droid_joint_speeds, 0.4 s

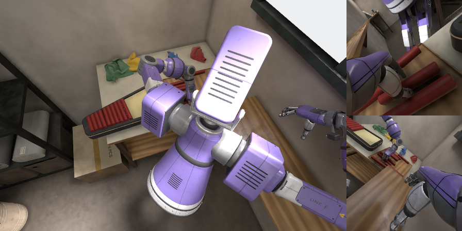R joints 69 93 -16 124 125 -79 -24, 331 -270 372, 0 0 -100, 47 88 0, 96, tips 15 -12 123, 21 106 124, 4 106 125, -13 107 122. L joints 98 59 -105 90 121 -71 -111, 381 253 32, 0 0 -100, 63 77 0, 18, tips 15 -23 125, 15 -70 126, 6 -44 74, -10 -40 66. Torso joints 454. Base. Camera -229 -63 1006, 41 30 -86, 60 -80 0

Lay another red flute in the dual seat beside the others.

[0.00, 0.00, 0.00, 0.00, 0.00, 0.00, 0.00, 0.00, 0.000, 0.000, 0.000, 0.000, 0.000, 0.000, 0.000, 0.000, 0.000, 0.000, 0.000, 0.000, -0.02, -0.02, 0.00, -0.02, 0.00, 0.01, -0.01, 0.81, 0.000, 0.000, 0.000, 0.000, 0.000, 0.000, 0.000, 0.000, 0.000, 0.000, 0.000, 0.000, 0.000, 0.000, 0.000, 0.000]
